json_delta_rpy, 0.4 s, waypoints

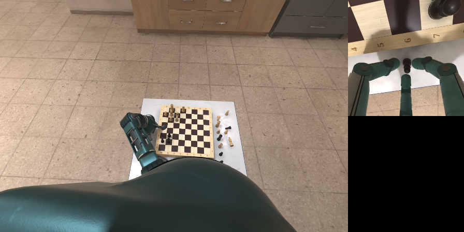R 405 281 433, 0 0 -100, -91 41 0, 26, tips 0 -21 153, 18 10 152, -19 11 153. Camera 94 23 1264, 48 17 -86, 34 -94 0

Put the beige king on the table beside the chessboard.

{"arm": {"position": {"x": 80.2, "y": -31.0, "z": 74.8}, "rotation": {"roll": 0.1, "pitch": 0.0, "yaw": 12.7}, "thumb": {"thumb_x": 0.0, "thumb_y": 0.3, "thumb_z": -0.4}, "index": {"index_x": 0.5, "index_y": 0.2, "index_z": -0.4}, "middle": {"middle_x": -0.5, "middle_y": 0.1, "middle_z": -0.2}}}
